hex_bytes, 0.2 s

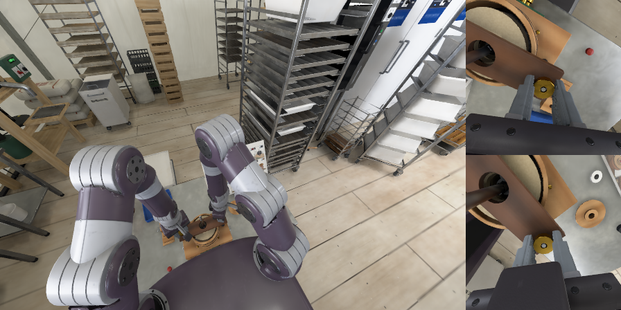R -52 722 286, 0 100 0, 13 0 99, 28. L -222 722 217, 0 100 0, -77 0 -64, 29. Base. Camera 931, 0 73 68, 100 0 0

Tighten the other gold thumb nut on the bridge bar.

7FD8047FF7F77FEDB2FF680680180A804803DBCFFF800800800
